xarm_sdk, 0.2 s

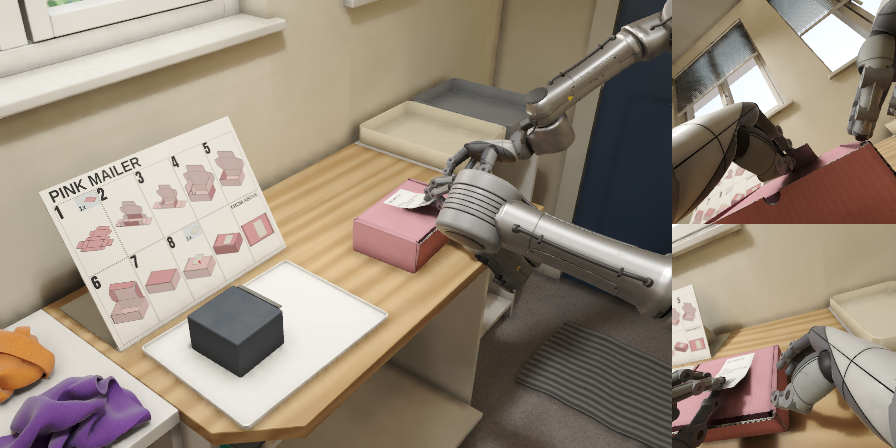R 679 -147 890, 25 73 -64, 94 -34 -1, 34, tips 15 26 134, 26 76 136, 7 76 135, -11 43 71. L 685 -33 905, 89 -11 -44, -44 -2 -90, 0, tips 17 -40 134, 26 -53 135, 7 -53 134, -11 -45 62. Base. Camera 169 1100 1591, 48 -71 -52, -83 -56 0
right.set_servo_cartesian([679.4, -146.9, 889.7, -178.9, -50.2, 69.3])
right.set_gripper_position(275)
right.move_thumb(14.5, 26.2, 134.4)
right.move_index(26.0, 75.9, 135.6)
right.move_middle(6.9, 75.9, 135.2)
right.move_ring(-10.6, 43.2, 71.2)
left.set_servo_cartesian([685.0, -33.4, 904.8, -116.0, -3.8, -94.9])
left.set_gripper_position(0)
left.move_thumb(16.8, -39.9, 133.8)
left.move_index(25.8, -52.7, 135.0)
left.move_middle(7.0, -53.4, 133.8)
left.move_ring(-11.4, -45.4, 62.3)
base.move(0.0, 0.0, 0.0)

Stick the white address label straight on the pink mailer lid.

right.set_servo_cartesian([680.0, -145.6, 884.2, -179.5, -49.9, 69.6])
right.set_gripper_position(316)
right.move_thumb(13.5, 21.2, 134.4)
right.move_index(25.9, 75.6, 135.4)
right.move_middle(7.0, 75.6, 135.3)
right.move_ring(-10.6, 43.2, 71.3)
left.set_servo_cartesian([685.6, -33.4, 904.2, -116.0, -3.8, -94.9])
left.move_thumb(13.8, -45.9, 131.8)
left.move_index(24.9, -49.1, 133.9)
left.move_middle(6.1, -50.8, 132.7)
left.move_ring(-10.9, -45.0, 62.6)
